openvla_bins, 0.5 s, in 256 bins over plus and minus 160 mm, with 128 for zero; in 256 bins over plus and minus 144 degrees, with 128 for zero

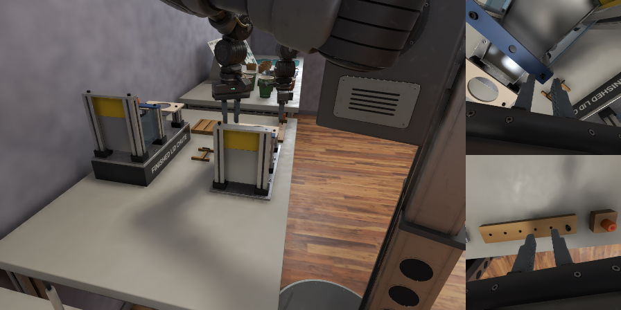R 220 -180 1245, 0 88 47, 14 -46 88, 26. L -7 -117 887, 0 88 47, -96 13 -26, 26. Base. Camera 1301, 1 -88 -47

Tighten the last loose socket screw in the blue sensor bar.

141 123 158 128 119 123 60 128 128 128 128 128 128 61 128 128 128
